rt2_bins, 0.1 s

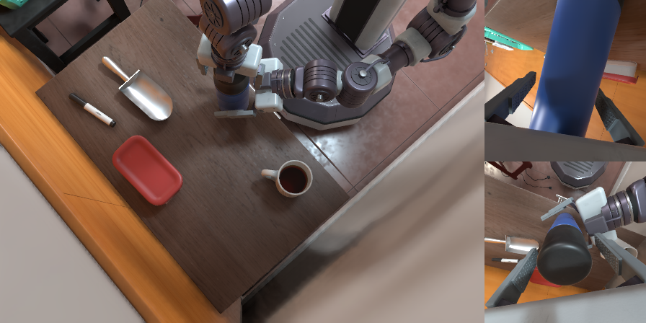R 504 45 220, 0 0 -100, -56 83 0, 104. L 522 27 113, 69 -63 -34, 67 74 -1, 104. Camera 696 305 1178, -9 -11 -99, -75 66 0

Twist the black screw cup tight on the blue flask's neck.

0 128 128 128 128 128 128 0 128 128 128 128 128 128 0
